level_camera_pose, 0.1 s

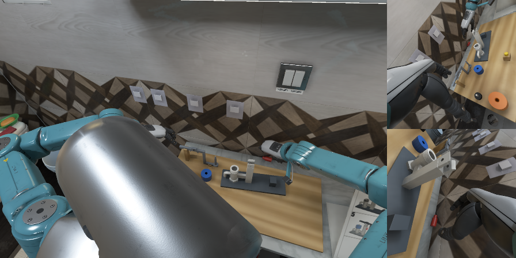R 238 750 525, 22 91 34, -71 -9 70, 35, tips 15 13 124, 15 82 126, 6 44 74. L -179 627 490, 0 100 0, -80 0 -59, 96, tips 15 12 123, 21 -106 124, 4 -106 125. Base. Camera 848, -7 73 68, 100 9 0
R559688381522591534429491570035t500500500i500500500m500500500 L455657372500600500420500441096t500500500i500500500m500500500 B500500500

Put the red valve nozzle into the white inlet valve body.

R559689383522591536423493563036t500499500 L455657373
